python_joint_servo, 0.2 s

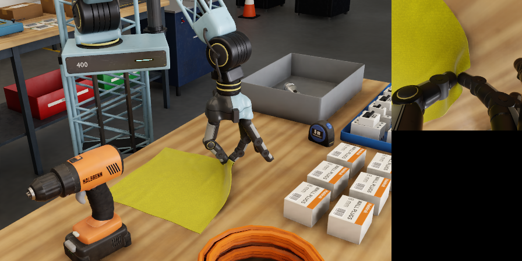R joints -19 43 14 100 -16 39 -53, 655 332 59, 0 -1 -100, -9 100 -1, 0, tips 0 -12 176, 30 95 177, 0 11 178, -30 101 174. Torso joints 591. Camera 1695 116 641, -89 12 -43, 14 99 -3
arm.servo_j([-0.335, 0.746, 0.244, 1.751, -0.284, 0.681, -0.923])
arm.gripper.move(0.000)
arm.move_thumb(0.000, -0.012, 0.176)
arm.move_index(0.030, 0.095, 0.177)
arm.move_middle(0.000, 0.011, 0.178)
arm.move_ring(-0.030, 0.101, 0.174)
torso.move(0.591)

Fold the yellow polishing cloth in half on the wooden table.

arm.move_thumb(0.000, 0.007, 0.167)
arm.move_middle(0.000, -0.018, 0.163)
arm.move_ring(-0.030, 0.108, 0.169)
